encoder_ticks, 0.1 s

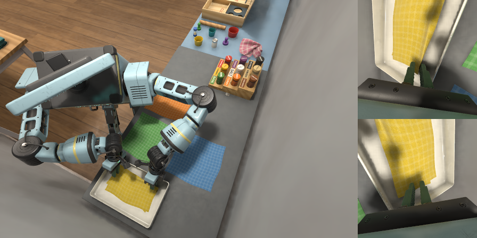R joints 129 -8 -100 93 74 -98 40, 468 76 36, 43 -25 -87, 76 -42 50, 14. L joints -33 118 56 119 78 -47 -59, 541 267 34, 44 -24 -87, -75 43 -50, 14. Torso joints 327. Base. Camera 641 421 927, -45 0 -89, 7 100 -4
3521,1953,908,3105,2885,932,2499,14,1668,3391,2685,3397,2937,1511,1381,14,327,0,0,2048

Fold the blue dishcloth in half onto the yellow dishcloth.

3528,1957,921,3107,2894,926,2495,20,1684,3380,2686,3406,2951,1498,1372,14,327,0,0,2048
